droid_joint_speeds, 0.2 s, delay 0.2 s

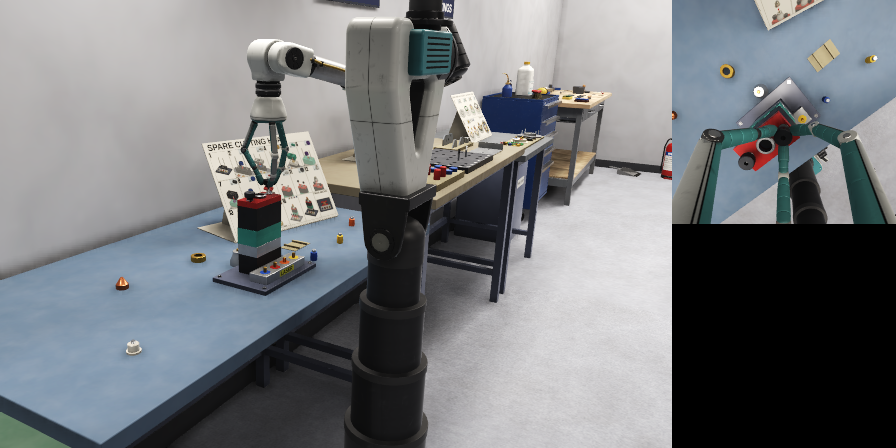R joints 63 59 -62 134 83 -103 -129, 437 -230 226, 0 0 -100, -94 -34 0, 18, tips 0 -17 199, 13 7 199, -14 7 199. Torso joints 423. Base. Camera -382 926 548, 46 -84 -29, -87 -49 3

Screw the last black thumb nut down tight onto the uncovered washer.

[-0.04, 0.01, -0.03, 0.00, -0.06, 0.04, -0.01, 0.98, 0.000, 0.000, 0.000, 0.000, 0.000, 0.000, 0.000, 0.000, 0.000, 0.000, 0.000, 0.000, 0.00]
